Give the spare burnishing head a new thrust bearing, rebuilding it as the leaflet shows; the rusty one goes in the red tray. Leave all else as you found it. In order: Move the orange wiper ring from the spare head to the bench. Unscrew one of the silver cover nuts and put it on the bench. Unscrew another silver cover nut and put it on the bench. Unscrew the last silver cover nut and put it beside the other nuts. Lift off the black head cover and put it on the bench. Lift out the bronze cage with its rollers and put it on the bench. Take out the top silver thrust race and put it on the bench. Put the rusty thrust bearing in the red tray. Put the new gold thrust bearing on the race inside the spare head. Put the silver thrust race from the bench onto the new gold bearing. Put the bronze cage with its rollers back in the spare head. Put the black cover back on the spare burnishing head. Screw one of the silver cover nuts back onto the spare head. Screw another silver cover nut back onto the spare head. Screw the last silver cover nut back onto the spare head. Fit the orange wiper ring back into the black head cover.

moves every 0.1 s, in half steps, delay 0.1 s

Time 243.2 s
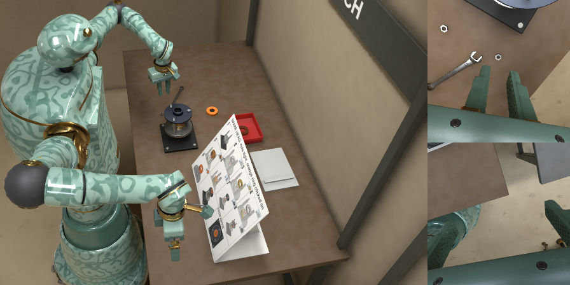C548 R487744387500600500514500401110e419668371 L462789577500600500424500435022e411726628

L487550513500392500500
L487552513500392500500
L487552511500402500500
L488552508500420500500
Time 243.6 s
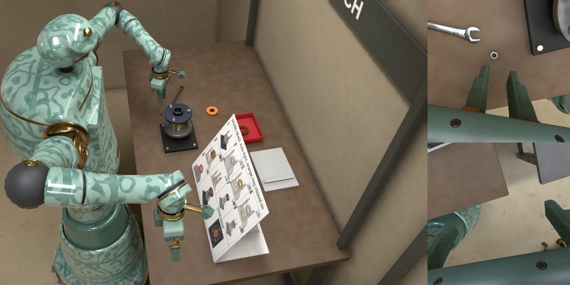C548 R487744387500600500514500401110e419668371 L459800580500600500493500400022e408728628

L494544505500452500500
L496532502
L498516501
hold
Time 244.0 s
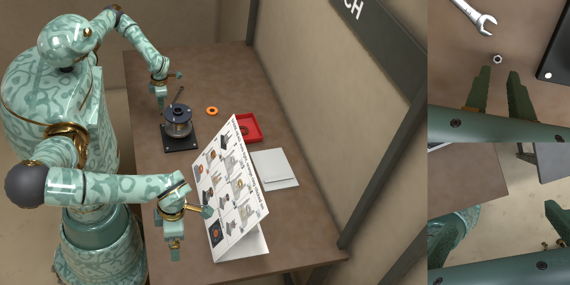C548 R487744387500600500514500401110e419668371 L457809581500600500523500403022e408731628

hold
L498510501
L499524503
L501538502
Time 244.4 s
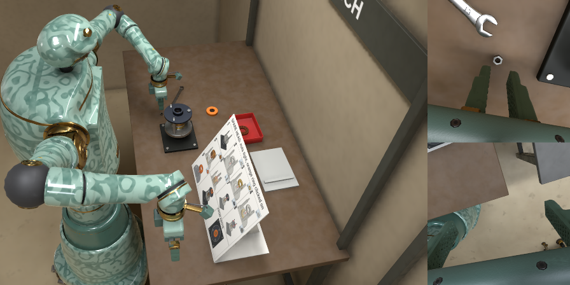C548 R487744387500600500514500401110e419668371 L457811581500600500522500403022e408732628

L501544502
L499540498
L499530498
L498516501
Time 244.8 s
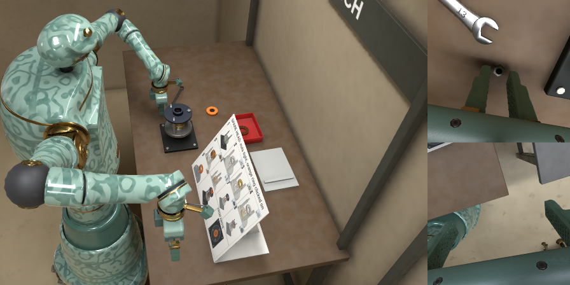C548 R487744387500600500514500401110e419668371 L457819581500600500522500402022e410736627

hold
hold
L499500498500500500485
hold
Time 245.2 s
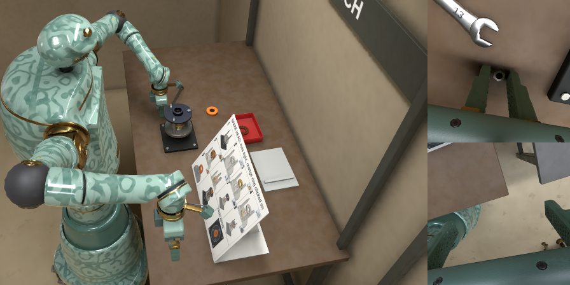C548 R487744387500600500514500401110e419668371 L457821581500600500522500402022e410736627

hold
L500498500
hold
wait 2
L500488500
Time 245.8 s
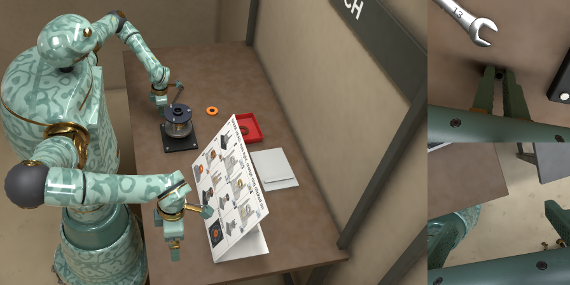C548 R487744387500600500514500401110e419668371 L457821581500600500522500402012e410736627

L500472500
L501446497
L501424493500498500500
L506408481500492500500
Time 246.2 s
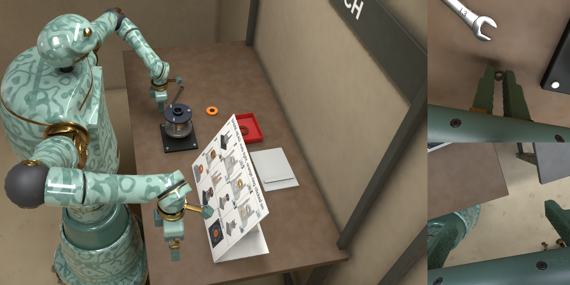C548 R487744387500600500514500401110e419668371 L458810580500600500523500403012e408732628

L514404469500486500500
L518402460501484502500
L518404455501482502500
L520408450501482502500
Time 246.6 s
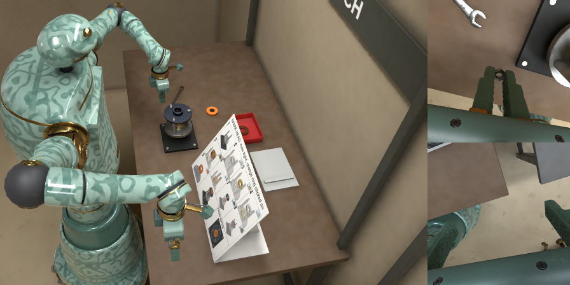C548 R487744387500600500514500401110e419668371 L461789573501600500534500406012e414727627

L523414444500482500500e569468481
L530436429500484500500e587474468
L535462413501484502500
L538484405499482503500
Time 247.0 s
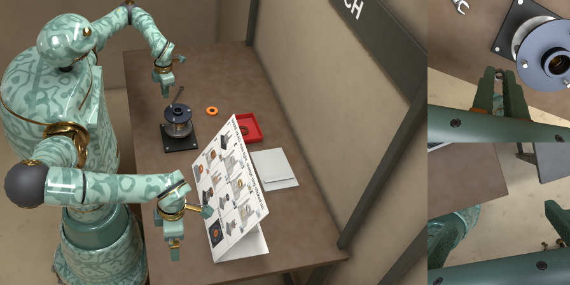C548 R487744387500600500514500401110e419668371 L467776558500600501546501411012e432722620

L540496404500482500500
L534502416499486498500
L526504431499488498500
L516510456
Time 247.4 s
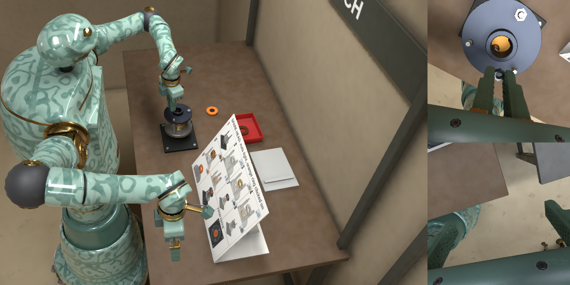C548 R487744387500600500514500401110e419668371 L475775540500600501555501417012e450721607

L508516480497496499500
L502512495
L500502500499500498500
hold
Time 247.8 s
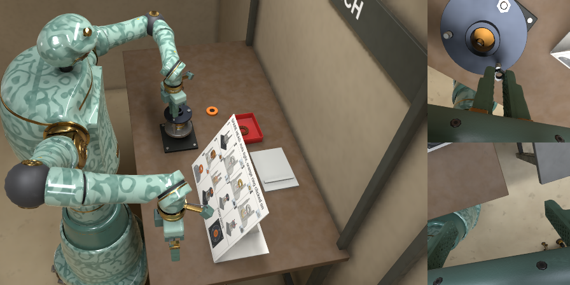C548 R487744387500600500514500401110e419668371 L476778537500600500557500418012e452723605

hold
L498502501
L498504501
L496506500
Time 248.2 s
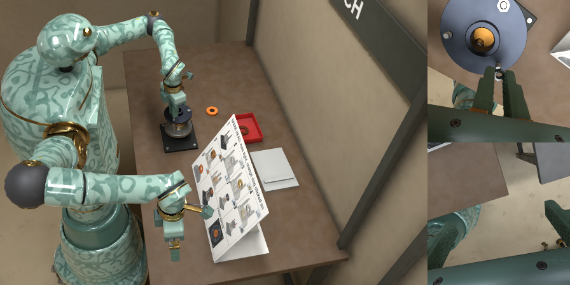C548 R487744387500600500514500401110e419668371 L476778537500600500557500418012e452723605

L497508499
L500510500
L500510500
L498510501
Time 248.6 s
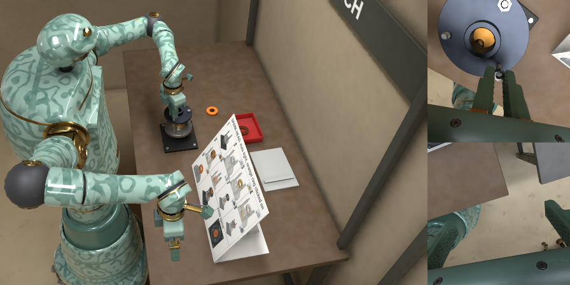C548 R487744387500600500514500401110e419668371 L475780537500600500557500418012e452724605

L498510501
L500510500
L500510500
L500510500
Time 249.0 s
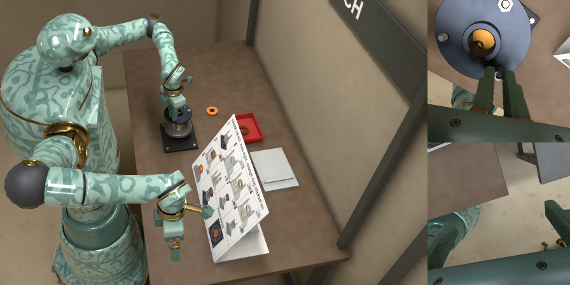C548 R487744387500600500514500401110e419668371 L475783537500600500557500418012e451726605

L500508500
L500506500
hold
hold
L501504502500548500500e496520500
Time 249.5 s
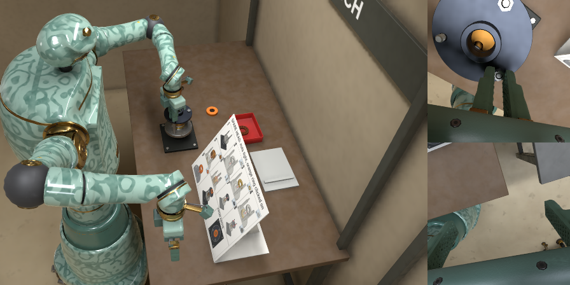C548 R487744387500600500514500401110e419668371 L475783537500600500557500418012e451726605

L501504502500598500500
L501504502500616500500
L503504501500618500500e495532498
L502504499500618500500
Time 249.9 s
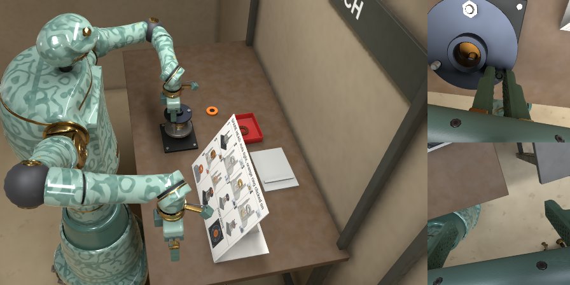C548 R487744387500600500514500401110e419668371 L475784537500600500493500400012e450732605

L502504499500618500500
L502504499498618501500e493534495
L502504499498618501500
L503504496497618499500
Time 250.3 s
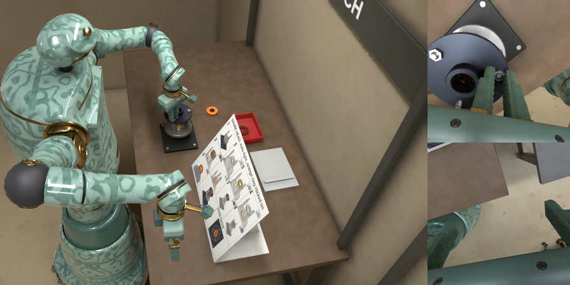C548 R487744387500600500514500401110e419668371 L475784538500600500419500441012e449738604

L503504496499618498500e493536490
L501504497499618498500
L500504496497618499500e492538488
L500504496498618501500
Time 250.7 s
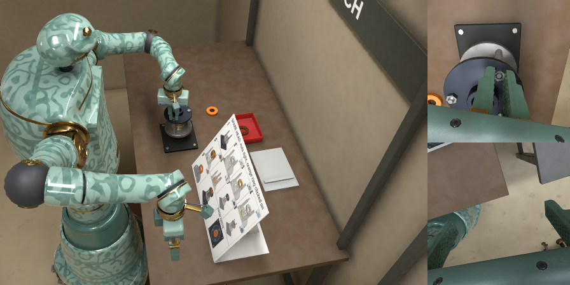C548 R487744387500600500514500401110e419668371 L476784538500600501403500524012e448744602

L500502496498618501500e492540484
L500502496497618499500
L500502496497618499500e493524490
L498502496497620499500e498508496
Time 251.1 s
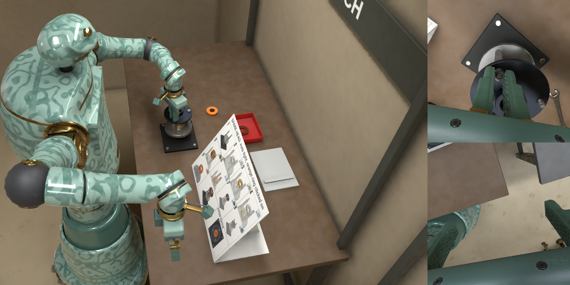C548 R487744387500600500514500401110e419668371 L476784537500600500456500590012e447750600

L498504496498620501500e500502500
L498504496500618500500e498502501
L496502497500618500500e497504499
L497502499498618501500e496508497
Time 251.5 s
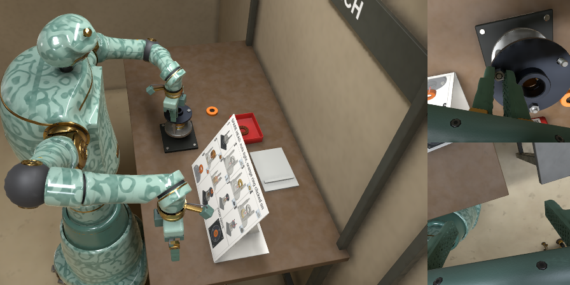C548 R487744387500600500514500401110e419668371 L476784537500600501541499591012e447750599

L497504499498618501500e497506499
L497502499498618501500e498500501
L498502501500610500500
L498502501500570500500
